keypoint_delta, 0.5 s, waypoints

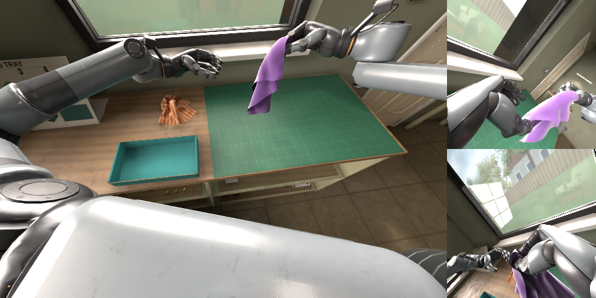R 162 220 452, -92 34 -18, -21 -5 98, 0, tips 16 38 124, 24 49 125, 6 49 126, -13 48 121. L -29 291 468, 93 25 -28, -29 -1 -96, 43, tips 17 -18 124, 26 -77 125, 6 -77 125, -15 -76 121. Base. Head 10 60. Camera 1415, 0 87 50, 100 0 0

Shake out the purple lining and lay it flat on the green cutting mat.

R500488503t502517494i499491496m500494497r499501500 L511535488513490518502489511t500499499i500503500m500502500r500501500 B500500500 E499500
